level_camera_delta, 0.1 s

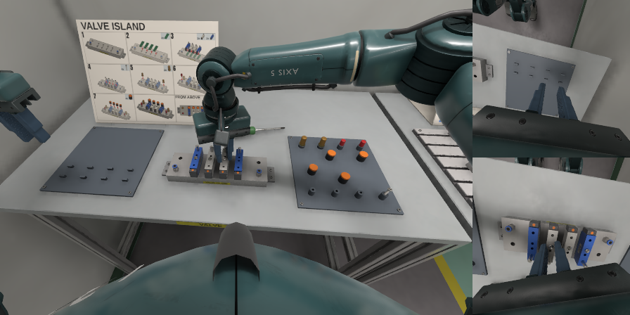R -30 363 333, 0 100 -1, -96 0 -29, 15. L -410 273 307, 0 100 0, -100 0 7, 24. Base. Head 0 48. Camera 429, 0 74 67, 100 0 0

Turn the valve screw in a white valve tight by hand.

R500501500500448500500 L500500500 B500500500
